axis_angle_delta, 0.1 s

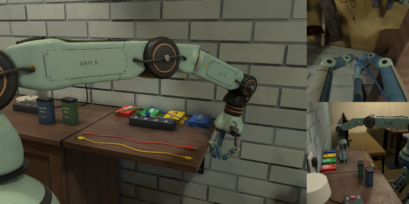R 453 -446 748, -8 20 -98, 40 91 15, 19, tips 0 -18 147, 15 8 146, -15 9 146. Base. Camera -418 -411 1159, 94 22 -26, 23 -97 1

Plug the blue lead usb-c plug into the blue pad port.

position: 0.0 0.0 0.0; gripper: 1.9; thumb: 0.0 0.0 0.0; index: 0.0 0.0 0.0; middle: 0.0 0.0 0.0
